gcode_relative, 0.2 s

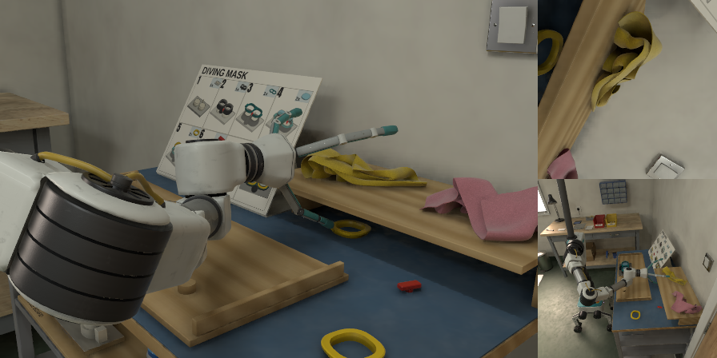R 780 -278 150, 99 2 -10, 10 0 99, 175, tips 0 -124 183, 108 62 182, -107 62 182. Base. Camera 89 -921 380, 60 75 -28, 78 -63 1

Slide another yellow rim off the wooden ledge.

G91 G1 X3.0 Y-1.2 Z-0.9
